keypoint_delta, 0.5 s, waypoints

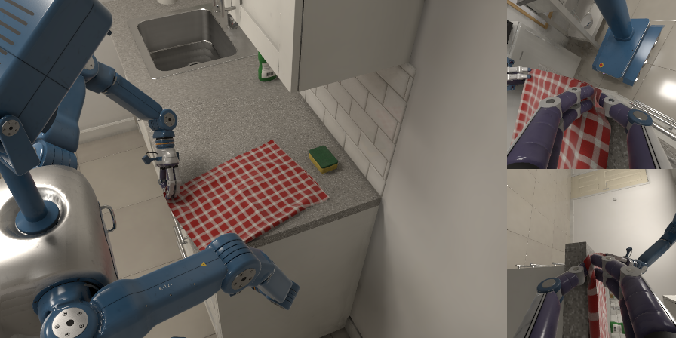R -129 1173 777, -80 16 57, -8 -98 17, 0, tips 0 -8 146, 12 6 147, -12 7 148. L -286 1157 1008, 8 73 -68, -62 57 54, 1, tips 0 14 145, 12 -5 146, -12 -5 146. Camera 2095, -1 72 69, 100 2 0

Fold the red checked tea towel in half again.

R496481502494485498501486504t500519490i500485492m500483492 L499494519500479477491481482t500492497i500507498m500508498
